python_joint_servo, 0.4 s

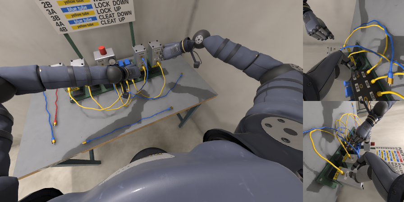R joints 66 65 -66 99 102 -43 -84, 609 -261 213, 68 2 -73, -3 100 0, 0, tips 15 37 124, 16 57 125, 6 43 74, -10 40 66, -21 39 60. L joints 93 19 -113 98 34 -35 20, 596 -51 141, 65 9 -76, -13 99 0, 0, tips 15 -37 124, 16 -57 126, 6 -42 72, -10 -40 66, -21 -39 59. Torso joints 755. Base. Camera 115 -21 602, 50 -16 -85, -30 -95 0
right.servo_j([1.152, 1.128, -1.149, 1.726, 1.777, -0.751, -1.467])
right.gripper.move(0.000)
right.move_thumb(0.015, 0.037, 0.124)
right.move_index(0.016, 0.057, 0.125)
right.move_middle(0.006, 0.043, 0.074)
right.move_ring(-0.010, 0.040, 0.066)
right.move_little(-0.021, 0.039, 0.060)
left.servo_j([1.622, 0.329, -1.969, 1.702, 0.590, -0.611, 0.343])
left.gripper.move(0.000)
left.move_thumb(0.015, -0.037, 0.124)
left.move_index(0.016, -0.057, 0.126)
left.move_middle(0.006, -0.042, 0.072)
left.move_ring(-0.010, -0.040, 0.066)
left.move_little(-0.021, -0.039, 0.059)
torso.move(0.755)
base.move(0.000, 0.000, 0.000)

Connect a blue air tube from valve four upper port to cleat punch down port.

right.servo_j([1.159, 1.002, -1.127, 1.560, 1.836, -0.823, -1.609])
right.move_middle(0.006, 0.044, 0.074)
right.move_little(-0.020, 0.039, 0.059)
left.servo_j([1.567, 0.299, -1.997, 1.553, 0.595, -0.474, 0.281])
left.move_thumb(0.015, -0.037, 0.125)
left.move_middle(0.006, -0.043, 0.074)
left.move_ring(-0.010, -0.040, 0.065)
